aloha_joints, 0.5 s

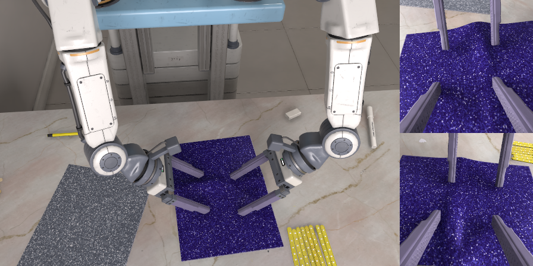R joints -6 65 93 73 48 29, 721 33 781, -3 71 -71, 100 5 0, 80. L joints 14 67 92 61 53 27, 730 121 776, 3 -72 -70, -100 -5 0, 80. Torso joints 705. Camera 1120 -5 1475, -63 6 -78, 9 100 0
[0.244, 1.161, 1.605, 1.069, 0.932, 0.466, 1.00, -0.103, 1.137, 1.632, 1.266, 0.835, 0.511, 1.00, 0.705]

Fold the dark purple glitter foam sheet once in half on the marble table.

[0.238, 1.167, 1.605, 1.071, 0.911, 0.465, 0.88, -0.102, 1.184, 1.549, 1.234, 0.842, 0.562, 0.87, 0.704]
